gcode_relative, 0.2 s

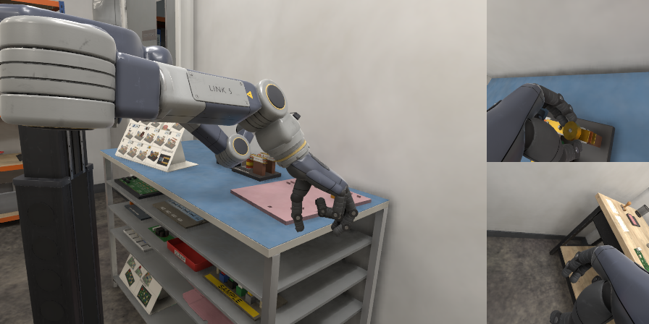R 493 -240 175, 0 0 -100, 100 0 0, 49, tips 15 14 125, 24 79 126, 6 78 125, -10 40 66, -21 40 60. L 461 624 112, 0 2 -100, -10 -99 -2, 25, tips 15 -26 124, 24 -65 125, 6 -68 125, -10 -40 66, -21 -39 59. Base. Camera 366 -797 428, -2 97 -25, 100 3 4

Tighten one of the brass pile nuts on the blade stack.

T1 G91 G1 X0.0 Y0.0 Z0.0 A0.0 B0.0 C0.0 S49.2
T2 G91 G1 X0.7 Y0.4 Z0.3 A0.0 B0.1 C-9.5 S20.8
T2 M100 (thumb) 0.1 -2.5 0.0
T2 M100 (index) 0.1 0.5 0.2
T2 M100 (middle) 0.0 2.1 0.0
